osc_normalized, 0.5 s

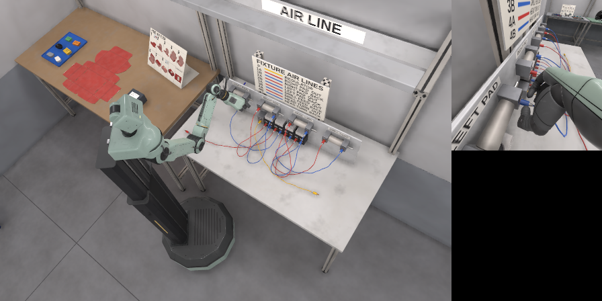R 490 525 189, 22 43 -88, 76 -64 -12, 12, tips 22 34 128, 23 78 131, 8 52 88, -13 48 78. Base. Camera 609 -826 1925, -12 50 -86, 99 -2 -15

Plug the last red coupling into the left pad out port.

[-0.183, -0.231, 0.239, -0.010, -0.024, 0.303, 0.80, 0.006, 0.004, 0.000, 0.000, 0.000, 0.000, 0.000, 0.001, 0.007, 0.000, 0.000, 0.008, 0.000, 0.000, 0.000]
